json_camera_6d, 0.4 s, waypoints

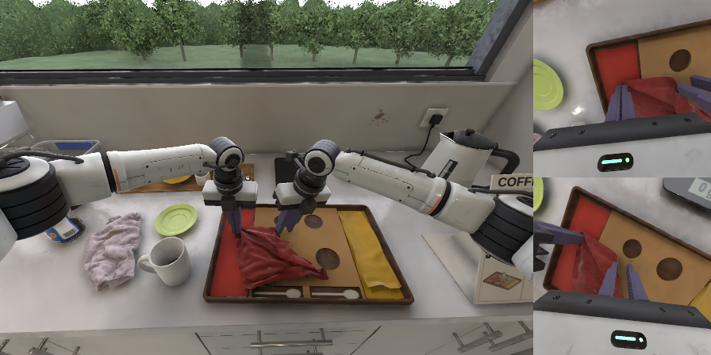R 51 143 598, -24 71 66, 92 -4 38, 22. L -88 149 614, 1 77 64, 100 2 -4, 2. Base. Head -3 39. Camera 532, 0 -78 -63
{"right": {"position": [0.051, 0.143, 0.598], "rotation": [-0.296, -0.706, 0.643, 0.924, -0.041, 0.380], "gripper": 0.022}, "left": {"position": [-0.088, 0.149, 0.614], "rotation": [0.045, -0.638, 0.769, 0.999, 0.024, -0.039], "gripper": 0.002}, "base": [0.000, 0.000, 0.000], "head": [-0.053, 0.680]}

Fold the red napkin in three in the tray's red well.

{"right": {"position": [0.052, 0.140, 0.595], "rotation": [-0.297, -0.706, 0.643, 0.924, -0.041, 0.381], "gripper": 0.027}, "left": {"position": [-0.089, 0.149, 0.614], "rotation": [0.037, -0.633, 0.774, 0.992, -0.069, -0.104], "gripper": 0.000}, "base": [0.000, 0.000, 0.000], "head": [-0.054, 0.680]}
